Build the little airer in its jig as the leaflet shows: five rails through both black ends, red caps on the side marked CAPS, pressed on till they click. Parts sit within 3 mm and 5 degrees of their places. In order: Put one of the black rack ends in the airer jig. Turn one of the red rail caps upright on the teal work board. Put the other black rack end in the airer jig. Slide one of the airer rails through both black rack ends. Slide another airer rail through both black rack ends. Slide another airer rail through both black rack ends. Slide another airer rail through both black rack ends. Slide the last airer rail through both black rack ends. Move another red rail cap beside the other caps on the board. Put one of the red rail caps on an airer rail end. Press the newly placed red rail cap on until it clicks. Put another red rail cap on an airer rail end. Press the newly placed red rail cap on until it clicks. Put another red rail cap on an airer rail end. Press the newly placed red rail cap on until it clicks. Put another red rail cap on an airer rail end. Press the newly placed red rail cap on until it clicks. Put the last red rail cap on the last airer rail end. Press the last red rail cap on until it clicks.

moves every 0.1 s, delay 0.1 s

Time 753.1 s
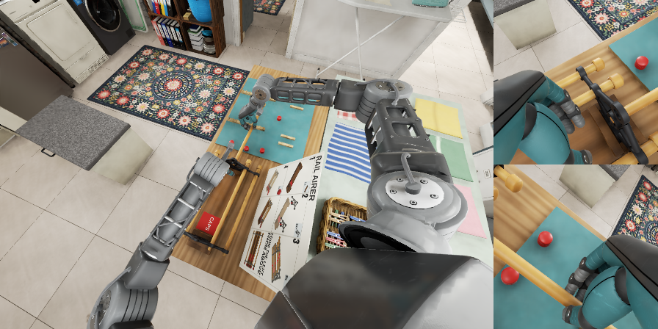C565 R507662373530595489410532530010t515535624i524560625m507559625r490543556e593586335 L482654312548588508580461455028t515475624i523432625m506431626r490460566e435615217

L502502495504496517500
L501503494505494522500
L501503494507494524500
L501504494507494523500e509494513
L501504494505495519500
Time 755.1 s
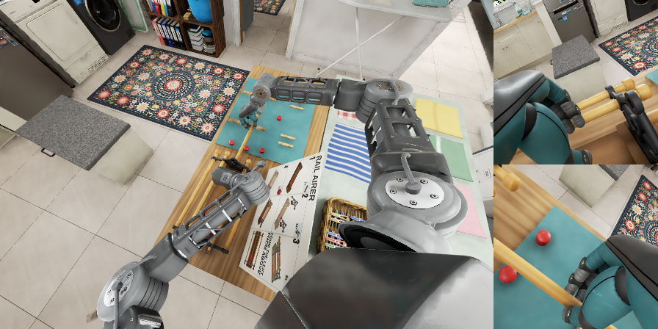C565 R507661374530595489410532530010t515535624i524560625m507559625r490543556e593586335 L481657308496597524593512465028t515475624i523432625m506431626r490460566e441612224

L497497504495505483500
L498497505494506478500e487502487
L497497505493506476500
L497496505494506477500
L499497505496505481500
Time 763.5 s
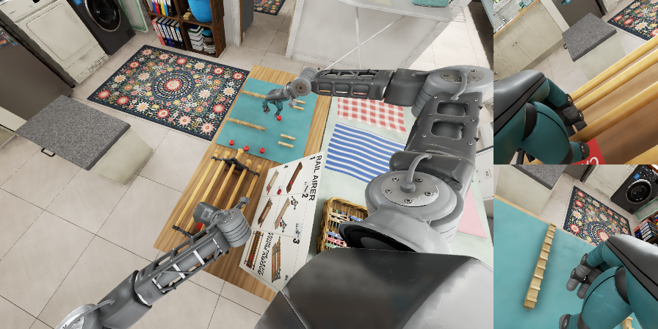C565 R533653390502600498418502557028t515525624i524569625m506568625r490540566e615570324 L466662273492600504592509461009t515466624i524442625m506442625r490457556e422611205

R526510522
R516506512 L500500500
R507503505
hold
hold
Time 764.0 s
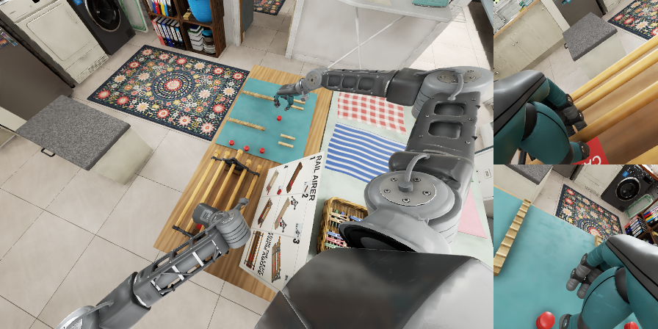C565 R545657401500600500419500559028t515525624i524569625m506568625r490540566e615571324 L466662272492600504592509462009t515466624i524442625m506442625r490457556e422611204

hold
hold
L500499498
L499499496
L498500493
L497500491
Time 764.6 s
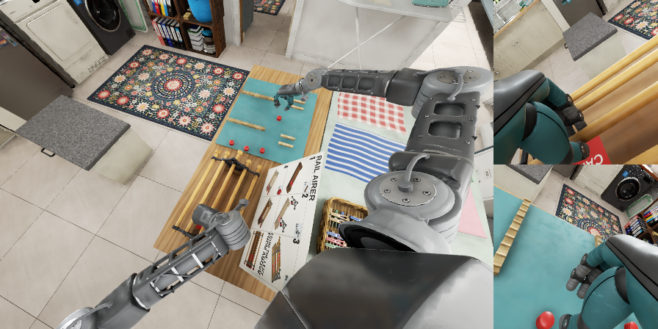C565 R545657401500600500419500559028t515525624i524569625m506568625r490540566e615571324 L466662271492600504592509461009t515466624i524442625m506442625r490457556e421611204

L497501492
L498501495
R500500500 L499500497
L499498497t501478491
L498499495
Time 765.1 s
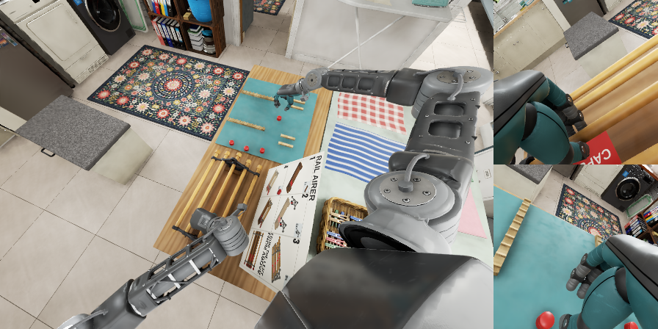C565 R545657401500600500419500559028t515525624i524569625m506568625r490540566e615571324 L464662268492600504592509462009t515466624i524442625m506442625r490457556e420612201

L497500493
hold
hold
hold
L500500500
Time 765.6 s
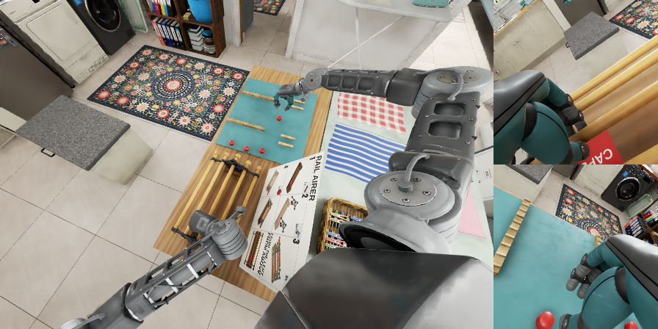C565 R545657401500600500419500559028t515525624i524569625m506568625r490540566e615571324 L464662267492600504592509461009t515466624i524442625m506442625r490457556e419611199

L501500502
L501501503
L500501502
L499500500
L499500498
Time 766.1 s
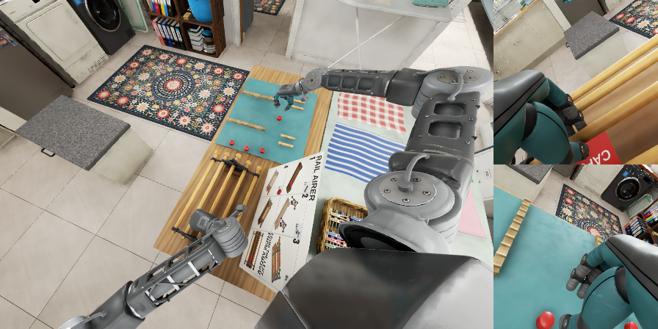C565 R545657401500600500419500559028t515525624i524569625m506568625r490540566e615571324 L464662267492600503592509462009t515466624i524442625m506442625r490457556e419612200

L499501497
L499502497
L499500498
L499499497
L498500495
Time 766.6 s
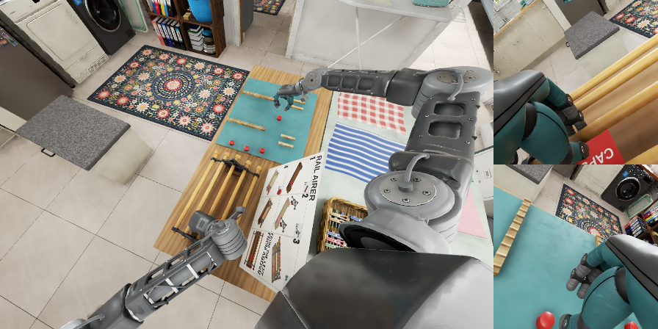C565 R545657401500600500419500559028t515525624i524569625m506568625r490540566e615571324 L463662266492600504592509462009t515466624i524442625m506442625r490457556e419612199

L497500494
L498500496
hold
hold
R500509500t500494500i500506500m500506500 L500500500t500483495i498509497m500508497
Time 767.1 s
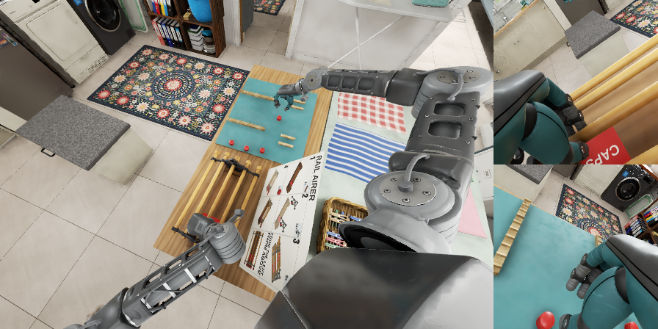C565 R545657401500600500419500559028t515525624i524569625m506568625r490540566e615571324 L462662264492600504592509462009t515466624i524442625m506442625r490457556e418612197

R500519499t500493500m500507500 L500498500t500494498i499503499m500503499e499496502
R501526498 L501490499t500501500i500499500m500499500
R501529499500499500500 L501481500t500503500i500497500m500497500
R500526499 L499471508t500504500i500495500m500495500e495481514
R500520499 L496466518t500507500i500491500m500491500r500502504e493466524
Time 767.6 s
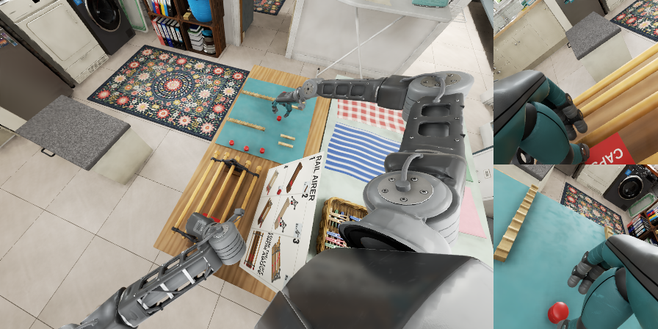C565 R545669401500600500419500558041t515519624i524575625m506575625r490540566e612575326 L463657264492600504592509462013t515468624i524440625m506440625r490457556e417610198

R500515501 L492466528r500501505e493456528
R501513501 L490469532r500501506e495452527
R501508500 L491476526r500501506e497458520
L494484517e500470513
R500500500 L497492508r500501503e501486506
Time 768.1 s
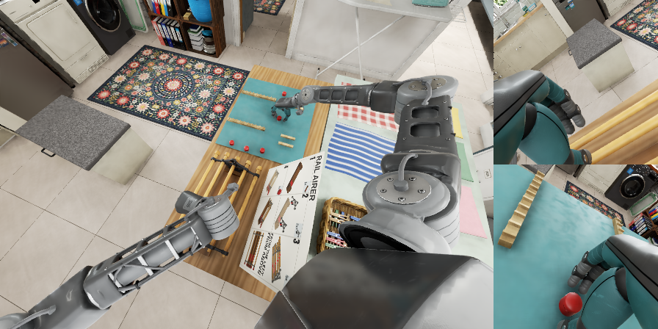C565 R546676401500600500419500558042t515518624i524575625m506575625r490540566e610578327 L459641278492600504592509462027t515474624i524432625m506432625r490459564e414588211

Le500496501
L500500500
hold
Rt500505500i500495500m500495500
hold
Rt500505500i500495500m500495500
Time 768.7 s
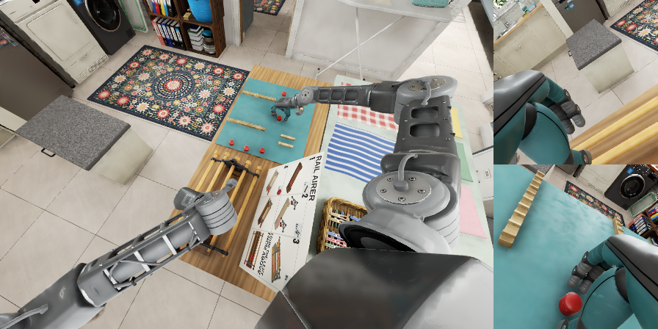C565 R546676401500600500419500559039t515519624i524574625m506574625r490540566e610579327 L458640279492600504592509462028t515475624i524432625m506432625r490460566e414585212

Rt500504500i500495500m500495500
Rt500504500i500495500m500495500
Rt500504500i500494500m500495500
Rt500504500i500494500m500495500
Rt499504500i500494500m500495500
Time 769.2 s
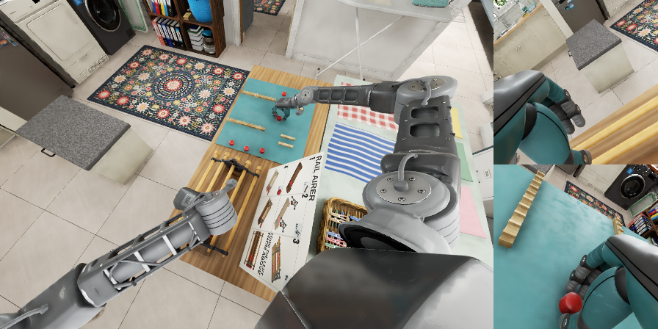C565 R546676401500600500419500558024t516527624i524565626m506565625r490540566e610579327 L458640279492600504592509462028t515475624i524432625m506432625r490460566e414585212

Rt499504500i499494500m500495500
Rt500501500i499498500m500499500
Rt501508498i499497498m500497498r500500499
Rt502515495i499494497m500495497r500500497
Rt502518494i499492497m500493496
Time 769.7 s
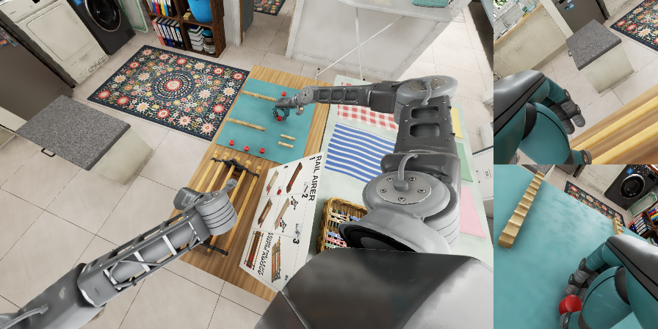C565 R546676401500600500419500558018t515528625i524561626m506562626r490540566e610579327 L458640279492600504592509462028t515475624i524432625m506432625r490460566e414585212

Rr500500497
Ri498491497m499492497r500500497
hold
R500498500r500500497
R500489500
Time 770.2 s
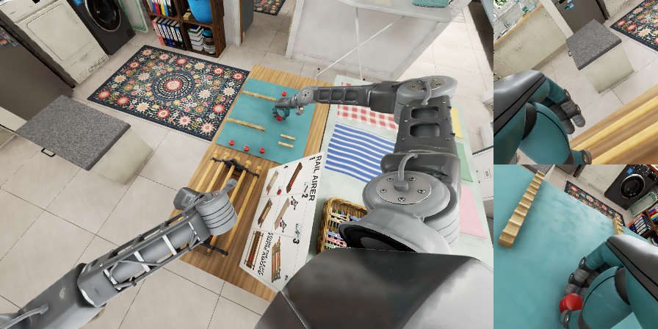C565 R546676401500600500419500559016t515530624i524561625m506561625r490541561e610579327 L458640279492600504592509462028t515475624i524432625m506432625r490460566e414585212

R498480498r500501497
R489479487500499500500
R477484473500496500500
R468491463500495500500r500501498
R463497458499494500500
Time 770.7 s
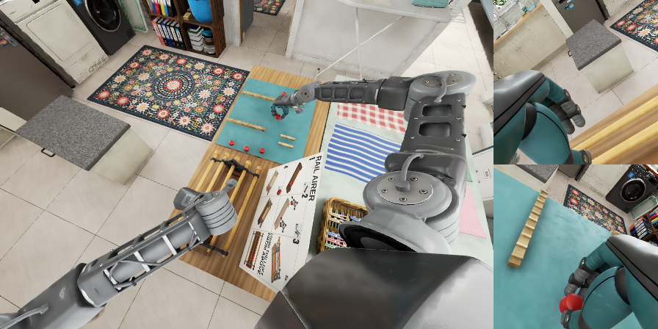C565 R540668395500600500417500556016t515530624i524560625m505561625r490542557e613574325 L458640279492600504592509462028t515475624i524432625m506432625r490460566e414585212

R462500456499494500500
R463501456500494500500
R465501457500494500500
R469504462499495500500
R479513476499497500500
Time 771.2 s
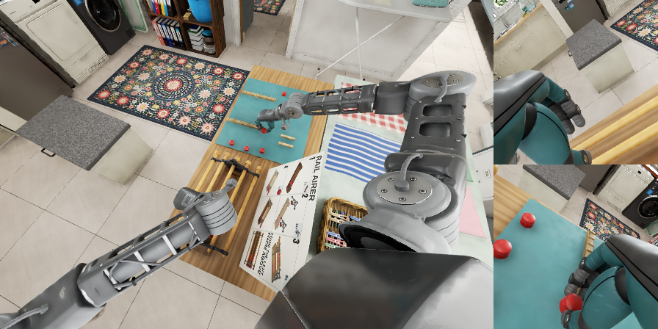C565 R521667372500600500412500547016t515530624i524561625m505561625r490542556e613575326 L458640279492600504592509462028t515475624i524432625m506432625r490460566e414585212

R490521490
R497520497
R500514500
R500507501
hold
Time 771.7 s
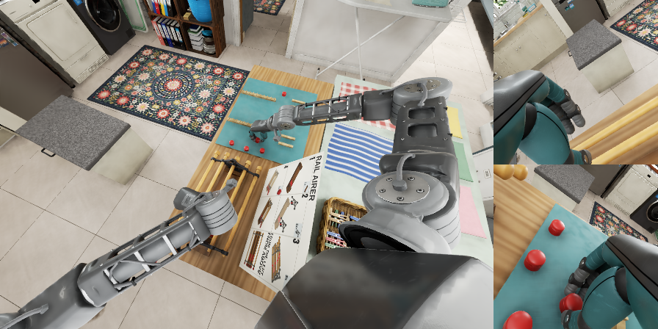C565 R515676365500600499410501545016t515530624i524560625m505561625r490542556e609580328 L458640279492600504592509462028t515475624i524432625m506432625r490460566e414585212

R500500500
hold
Rt501512497i499493498m500494498r500501500
Rt500504499i500498499m500498499r500501500
Rt500499500i500501500m500501500r500499500
Rt500497500i500503500m500503500r500499500
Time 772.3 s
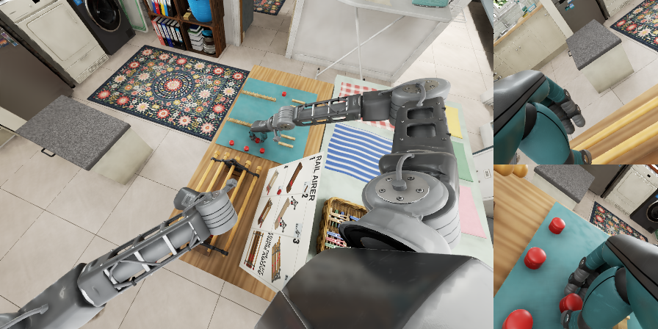C565 R515676365500600499410501545017t515529624i524561625m505562625r490543556e608581328 L458640279492600504592509462028t515475624i524432625m506432625r490460566e414585212

Rt500495500i500505500m500505500
Rt500488500i500514500m500514500r500499504
R500499501t500491500i500512500m500511500r500499505
Rt500495500m501507500r500499505
Rm501501500r500499506
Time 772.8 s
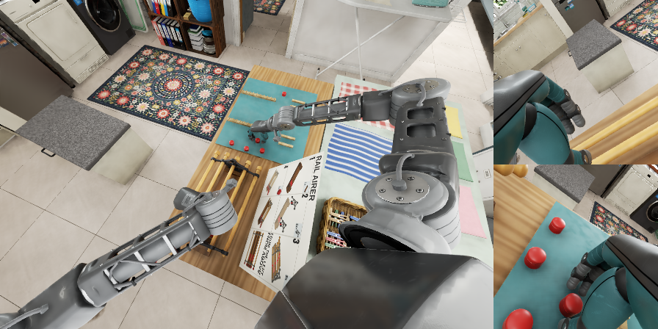C565 R515676365500600499410501544040t515519624i524574625m506574625r490541559e608581328 L458640279492600504592509462028t515475624i524432625m506432625r490460566e414585212

Rr500499505
hold
hold
R500498500r500500501
R500491500
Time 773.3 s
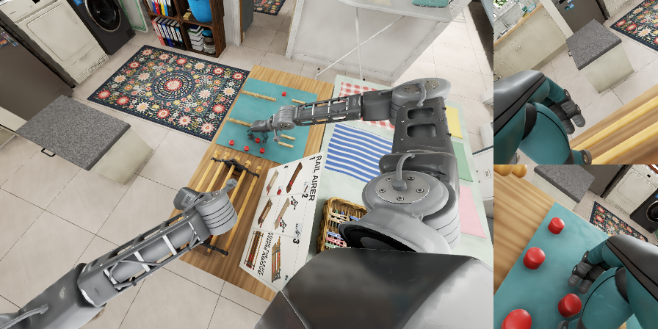C565 R515676365500600499410501545043t515518624i524576625m506575625r490540565e608580328 L458640279492600504592509462028t515475624i524432625m506432625r490460566e414585212

R500482500
R504470504501502500500
R510464510500505500500
R526473523500512500500
R541488535500518500500
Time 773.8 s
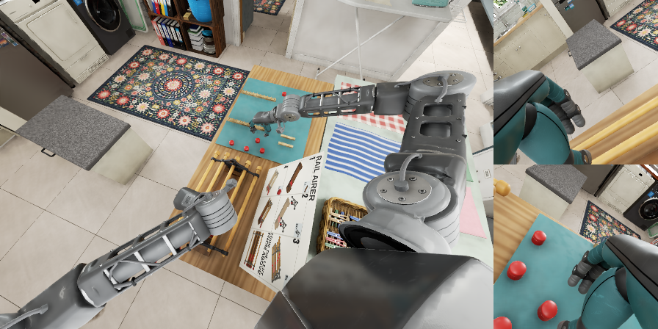C565 R518662369500600500413500550042t515518624i524576625m506575625r490540566e613574326 L458640279492600504592509462028t515475624i524432625m506432625r490460566e414585212

R547495541500521500500
R547496541500521500500e511491492
R547497541500521500500e509494493
R548499541500522500500e507496495
R548499541500522500500
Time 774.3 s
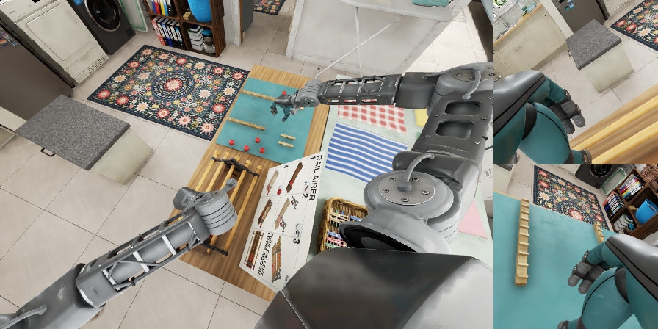C565 R544659390500600500439500579042t515518624i524576625m506575625r490540566e619567321 L458639279492600504592509462028t515475624i524432625m506432625r490460566e414584212

R548500541500522500500
R549499542501522499500
R549497543501522499500
R549496542500521499500
R549496540500521500500
